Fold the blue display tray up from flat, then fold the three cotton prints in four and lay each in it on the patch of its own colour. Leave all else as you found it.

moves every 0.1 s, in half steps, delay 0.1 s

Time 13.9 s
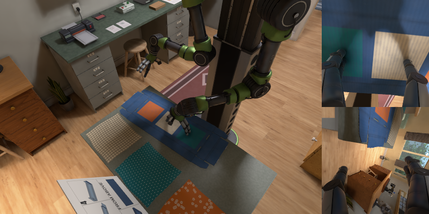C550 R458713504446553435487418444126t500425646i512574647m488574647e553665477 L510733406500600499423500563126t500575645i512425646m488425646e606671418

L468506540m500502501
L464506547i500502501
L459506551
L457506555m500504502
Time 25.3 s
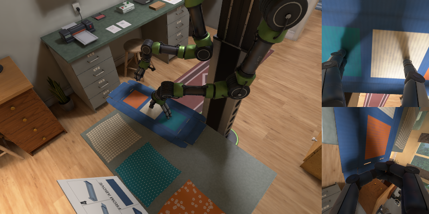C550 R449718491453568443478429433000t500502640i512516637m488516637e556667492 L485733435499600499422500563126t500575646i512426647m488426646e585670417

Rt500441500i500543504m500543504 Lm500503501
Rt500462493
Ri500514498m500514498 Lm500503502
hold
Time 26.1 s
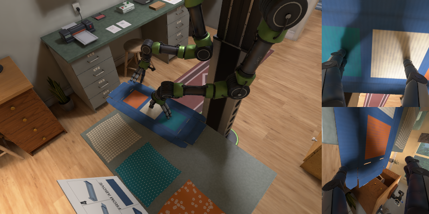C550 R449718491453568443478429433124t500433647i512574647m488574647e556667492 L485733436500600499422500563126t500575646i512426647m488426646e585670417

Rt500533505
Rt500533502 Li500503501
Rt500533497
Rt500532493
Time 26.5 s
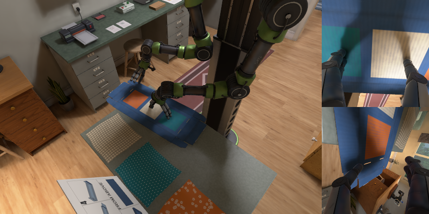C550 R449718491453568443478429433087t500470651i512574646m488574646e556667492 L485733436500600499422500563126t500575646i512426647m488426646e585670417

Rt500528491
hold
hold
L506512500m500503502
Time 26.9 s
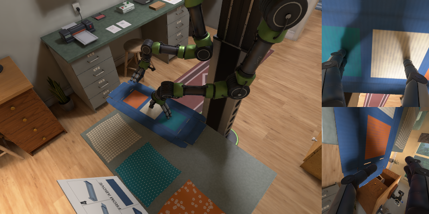C550 R449718491453568443478429433060t500497642i512574646m488574646e556667492 L485733435500600499422500563126t500575645i512426647m488426646e585670417

L506516500
L506520500
Lt500495501
L507522499
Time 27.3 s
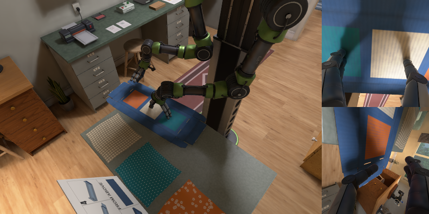C550 R449718491453567443478429433059t500498642i512574646m488574646e556667492 L485733436499600499422500563126t500575646i512425646m488425647e584670417

Lt500496501
hold
L507522499m500505502
hold
Li500505502m500506502
Lt500497502
hold
Lm500507502
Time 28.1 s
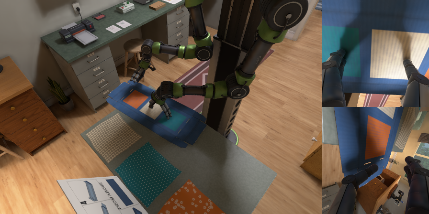C550 R449718491453567443478429433059t500498642i512574646m488574646e556667492 L485734436500600499422500563126t500575645i512425646m488424646e584670417

Lt500497502i500506502
R500502503502500499500 Lm500508502
R506512516501506492500
R510522531500512484500
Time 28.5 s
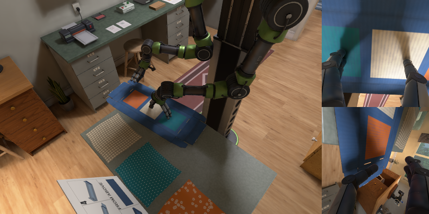C550 R450719492453568444477429433059t500498642i512574646m488574646e555667492 L485734436499600499422500563126t500575646i512425646m488425646e584670417

R513532544499518477500 Li500506503
R515536548498520476500 Lm500508503
R516538550498520473500
R516536550498520473500
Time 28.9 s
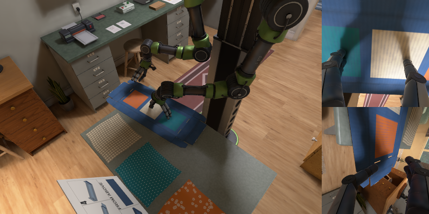C550 R452724499457573447462432437059t500498642i512574646m488574646e551668490 L485734436499600499422500563126t500575646i512425646m488425646e584670417

R516536552499520474500 Lm500508503
R516538550499520474500 Lm500508504
R511546538500514482500 Li500507502
R508554522 Lt500497501
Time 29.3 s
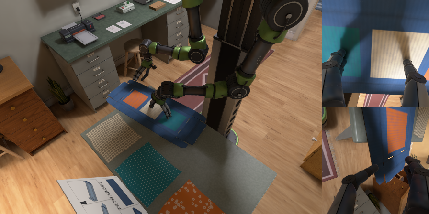C550 R455730507461578451447437443059t500498642i512574646m488574646e546669490 L485733436499600499422500563126t500575646i512425647m488425646e584670417

R501558507
R496556495
R489544483 Lm500509503
R482532476 Lt500497501i500507503
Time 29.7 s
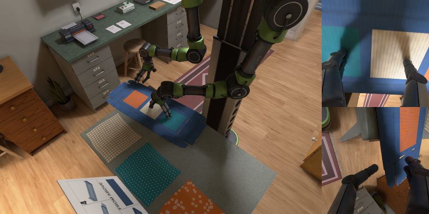C550 R455739507462579451445439443059t500498642i512574646m488574646e544670491 L485733436500600499422500563126t500575646i512426646m488425647e584670417

R477518470
R474506467
R478500471
R485494479
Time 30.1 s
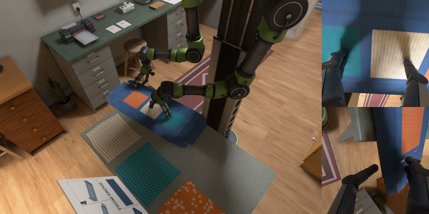C550 R451741503462579452445439443059t500498642i512574646m488574646e542670493 L485734436500600499422501563126t500575645i512426647m488426646e584670417

R491490487
R495486494
R499482498502500499500
R500480500
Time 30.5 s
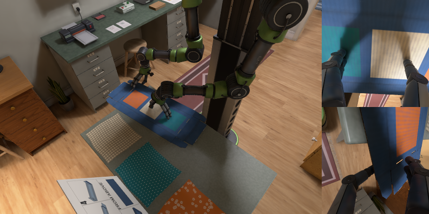C550 R450739501462579452445439443059t500498642i512574646m488574646e542670494 L485734436500600499422501563126t500575645i512426647m488426647e584670417

R500478500503500497500
R500480500 Lm500509503
R500480500t500504498
R500480500502500499500t500507496
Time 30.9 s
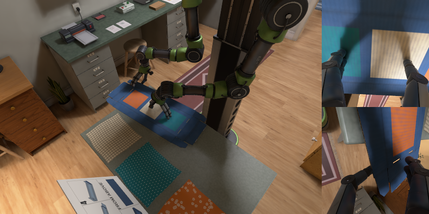C550 R450737501463580453444440442062t500495644i512574646m488574646e543670494 L485734436500600499422500563126t500575645i512426647m488426646e584670417

R499480498503500497500t500510494
R499480498t500513492
Rt500516490 Lm500510504
Rt500517489
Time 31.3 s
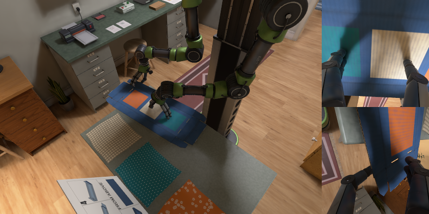C550 R450735501464581453444441442061t500496643i512574646m488574646e542670494 L485733436499600499422500563126t500575645i512426647m488425646e584670417

Rt500518488 L508524501
Rt500518489 L508524501
Rt500516490 L508524501
Rt500513492 L508524501i500507502m500511503
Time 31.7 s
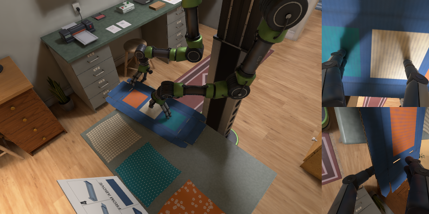C550 R449735501464581454444442442055t500502640i512574646m488574646e542670495 L484733435498600500422499563126t500575645i512426647m488426647e585670417

Rt500509495 L510522502t500497502
Rt500506497
Rt500503498
Rt500501498
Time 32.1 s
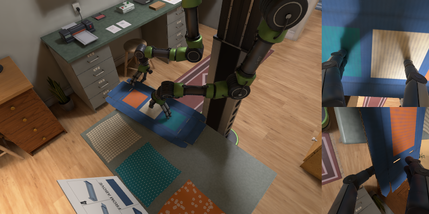C550 R449734501464581454444442442059t500498642i512574646m488574646e542670495 L485733435499600500422499563126t500576645i512427647m488427647e585671417

Rt500501498 L507524502
Rt500504497 L507528502t500495502m500509504
Rt500509495 L507530502i500505502
Rt500514492 L507532502
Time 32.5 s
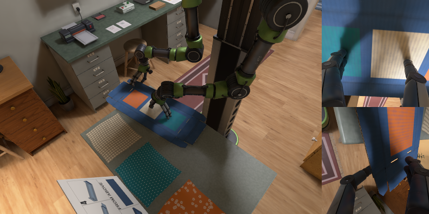C550 R449734501464581453444441442064t500493644i512574646m488574646e542670494 L485733436499600499422500563126t500575646i512426646m488426647e584670417

Rt500518490 L508532501
Rt500522487 L510534499t500496501
Rt500523485 L510534499
Rt500523485
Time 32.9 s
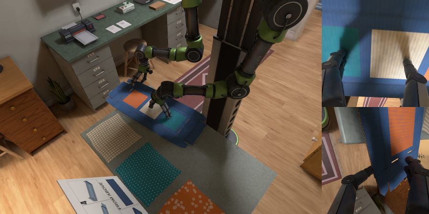C550 R450735501464581453444441442058t500499642i512574646m488574646e542670494 L484733436499600499422499563126t500575645i512425646m488425646e584670417

Li500507503m500512504
Rt500518487
Rt500513489 Lt500497502
Rt500510492 Li500508503
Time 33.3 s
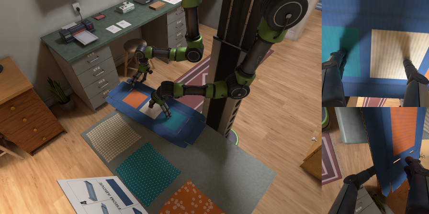C550 R450735501464581454443442442055t500502640i512574646m488574646e542670495 L484733436498600500422499563126t500575645i512425646m488425646e584670417

Rt500506494 Lm500513504
Rt500505495
Rt500505495 Lt500497501
Rt500509494 L510534499
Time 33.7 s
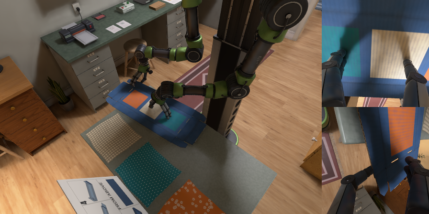C550 R449735501464581453444442442063t500495643i512574646m488574646e542670495 L485733436499600499422500563126t500575646i512426647m488425646e584670417

Rt500513493 Lm500513504
R501494502t500518491 Li500508503
R501500502t500521490
R501508502t500521489
R502512499t500521488
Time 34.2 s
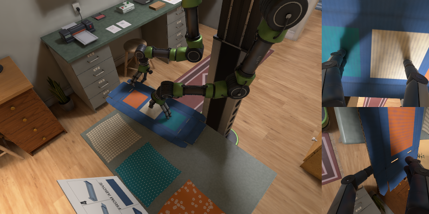C550 R449735501464581453444441442058t500499642i512574646m488574646e542670495 L484733436499600499422500563126t500575645i512426647m488425646e584670417

R502516499t500517489 L511534501502502499500m500513505
R502518499t500513490 L511532501
R502518499t500506493 Lm500514505
R503512497500502500500t500500496 L511524501
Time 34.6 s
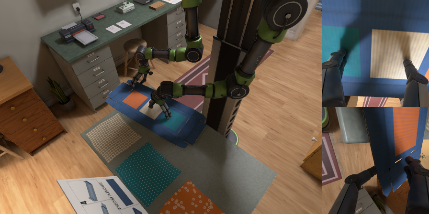C550 R449739501464581454444442442051t500506639i512574646m488574646e542670495 L484734436499600498422501562126t500575645i512426647m488425646e584670417

R505506496499504498500t500492501 L511516501m500514504
R507502496t500486505 L511508501
R510500497497504497500t500483508 L511500501t500496502
R509500498496504498500t500490506 L510492502
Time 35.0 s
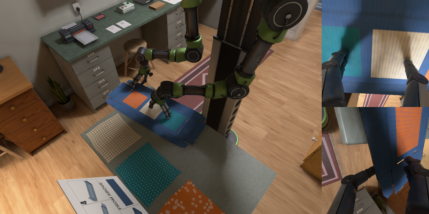C550 R450740501464581454442442443064t500493642i512574646m488574646e542670494 L485733435500600499422501563126t500576645i512429648m488429647e584670417

R507500496496506498500t500502501 L505484506i500505501m500510503
R507500496t500508498 L491484518i500503500m500506502
R509500498499506498500t500508497 L478488532500500500500t500499500i500497499m500501501
R510500497497504497500 L468494543t500502499i500494498m500492498
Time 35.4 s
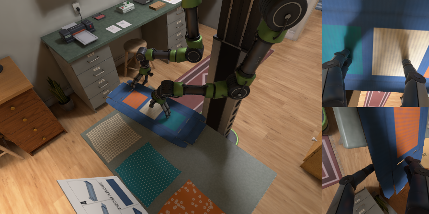C550 R451740500463580453440441446063t500495643i512574646m488574646e543670494 L485731437500600499423501563120t500572647i512433649m488437650e583670418

R509502498496504498500 L465498548499500498500t500503499i500494498m500490497
R507502496496504498500t500501500 L463500550499500498500m500491497
R507500496496504498500t500501500 L463500550500498497500
R507500496496506498500 L465500551500498497500
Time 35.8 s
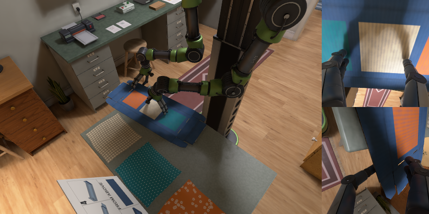C550 R452740500463580453438441448060t500498642i512574646m488574646e543670494 L479731444501600498423502563126t500575646i512427647m488428648e576669420

R509498498 L465498551i500499500
R509500498499506498500 L465498551499500498500
R510498497499504498500 L463498550499500498500
R509500495496504498500 L463500550499500498500
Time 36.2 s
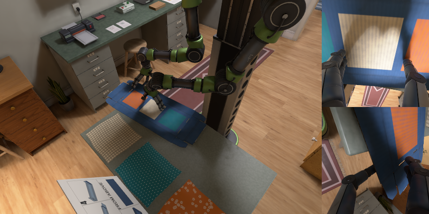C550 R453740499463580453436441451059t500498642i512574646m488574646e544670494 L473731452503600498422504563126t500575646i512426647m488427647e568666423

R507500496496504498500 L463500550499498498500
R507500496496504498500 L465500551499498498500
R507498496499504498500 L466498547
R507498496499504498500 L477498535499500498500
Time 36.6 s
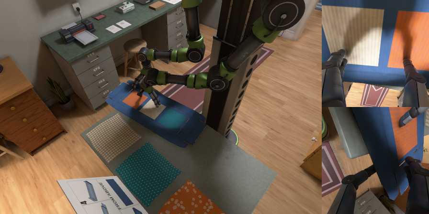C550 R453740498463579452434441453059t500498642i512574646m488574646e545670493 L467732460505600497422505562126t500575646i512426647m488427647e559662428

hold
hold
L501498502
hold
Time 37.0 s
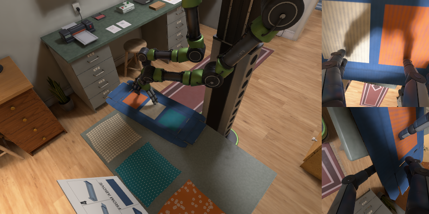C550 R454740498462579452433441454059t500498642i512574646m488574646e545670493 L464732464505600497422506562126t500575646i512426647m488427647e557660429

hold
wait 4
L504502499
L504508499
L504512499
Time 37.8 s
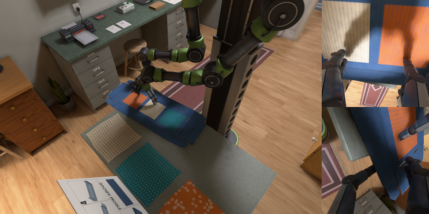C550 R454740498462579452433441455059t500498642i512574646m488574646e545670493 L464732464505600497422506562126t500575646i512426647m488427647e557660429

L503516500
L504518499
L504522499
L506528498
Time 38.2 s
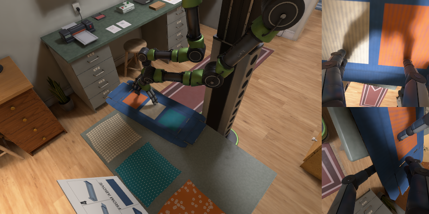C550 R454740498462579452433441455059t500498642i512574646m488574646e545670493 L464733464503600498422504562126t500575646i512426647m488427647e557661429

L506530498t500500499
L506532498
L507534499
L507534499
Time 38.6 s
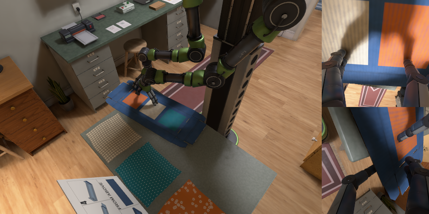C550 R455740498462579452434441454059t500498642i512574646m488574646e545669493 L464734464501600499422501562126t500575645i512425646m488425646e558661429

L509536498t500500501
Lt500500501m500501500
Li500502501
L509538498
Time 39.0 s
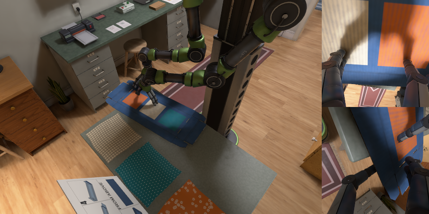C550 R455740498462579452434441454059t500498642i512574646m488574646e545670493 L464734464500600500422500562126t500575646i512424646m488425646e558661429

Lm500502501
Li500503501
hold
Lm500503501
R493500501 Li500504501
R489498499498500501500
R483496499 Li500504502m500503502
R486492499 Li500504502m500504502
R490490501
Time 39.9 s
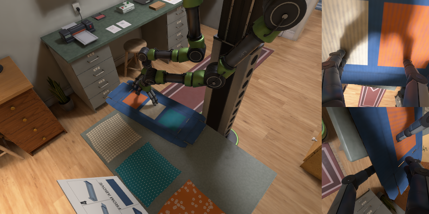C550 R453739498461579452434440455059t500498642i512574646m488574646e544670494 L464734464500600500422500562126t500575646i512425646m488425646e558661429

R494488502 Lt500501500i500505502
R497486503
R497486503t500504498
R496486501t500506497 Lm500504502
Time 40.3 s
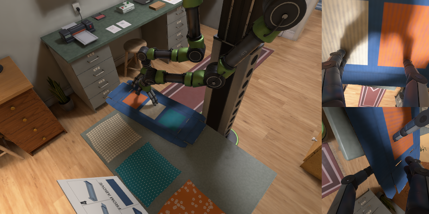C550 R453737498461579452434440455062t500495643i512574646m488574646e544670494 L464734464500600500422501562126t500575646i512425646m488425646e558661429

R496484501t500509496 Li500505502m500505502
R496482501499498498500t500512494
R496482501t500514492 L509540498i500506503
R494482500t500516490
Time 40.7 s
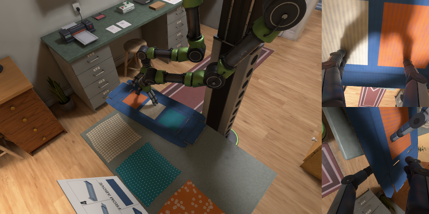C550 R453736498462578451434440455062t500496644i512574646m488574646e544670494 L464734464500600500422501562126t500575646i512425646m488425646e558661429

R494480500500500500500t500518488 L509538498
R495478497t500520486 Lm500505502
Rt500522484 Li500506502m500505502
R497484497t500523483
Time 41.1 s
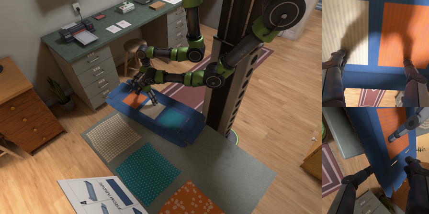C550 R452734497462579451434440455061t500496643i512574646m488574646e544670494 L463734464501600499422501562126t500576645i512426647m488426647e558661429

Rt500523483
hold
Rt500521485 Lt500499500
Rt500519487
